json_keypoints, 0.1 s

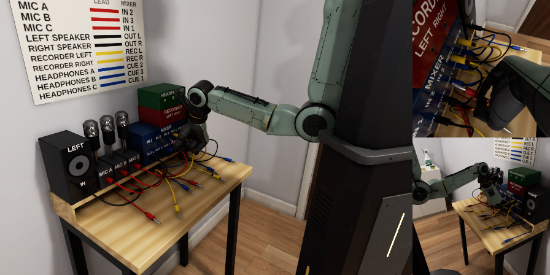R 408 319 105, 6 60 -80, 49 -71 -50, 0, tips 22 45 128, 25 65 131, 8 53 82, -13 49 73. Base. Camera -464 469 539, 88 -25 -39, -27 -96 2
{"arm": {"points": [401.5, 247.2, 201.0, 403.3, 326.3, 110.2, 413.2, 312.0, 100.2], "thumb": [21.9, 45.0, 128.3], "index": [25.2, 64.6, 131.2], "middle": [8.3, 52.9, 82.0], "ring": [-13.5, 49.3, 73.1]}, "base": [0.0, 0.0, 0.000]}

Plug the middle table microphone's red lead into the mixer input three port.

{"arm": {"points": [405.1, 251.7, 192.3, 412.7, 331.2, 102.2, 422.0, 316.6, 92.2], "thumb": [23.1, 49.2, 126.4], "index": [25.9, 60.3, 128.6], "middle": [8.3, 52.9, 82.1], "ring": [-13.5, 49.2, 73.1]}}
